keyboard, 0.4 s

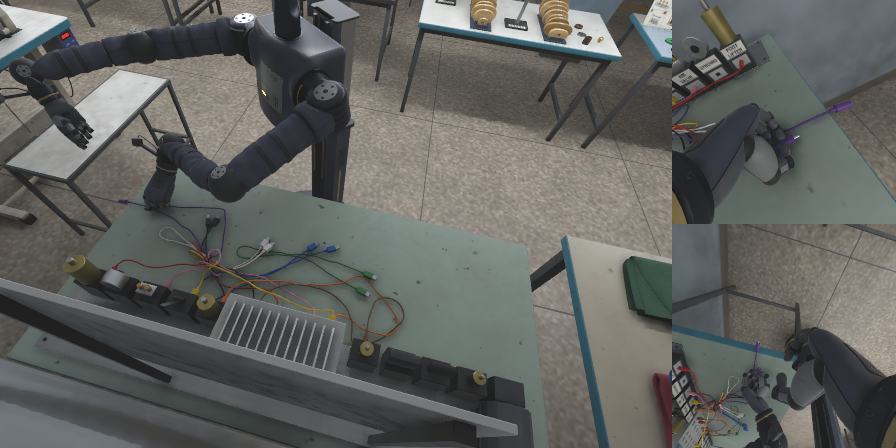R -740 709 763, 73 34 -59, -27 94 21, 10, tips 18 29 107, 18 65 108, 6 43 74, -10 41 66, -22 40 59. L -545 865 656, -26 96 6, 24 0 97, 0, tips 18 -36 106, 18 -57 108, 6 -45 62, -10 -42 56, -22 -41 51. Base. Camera 862, 4 82 57, 100 -5 0

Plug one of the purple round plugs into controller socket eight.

L> d24 s3 x1
